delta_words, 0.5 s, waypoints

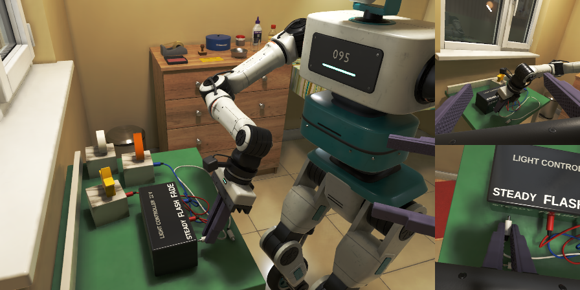R -9 576 570, -35 93 -12, -33 0 94, 11. L 267 286 413, -87 7 49, 44 -34 83, 128. Base. Camera 1366, 1 50 87, 100 -2 0

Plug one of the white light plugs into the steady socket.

R left 18 up 1 near 5 cw 1 close 11 L right 0 B500500500
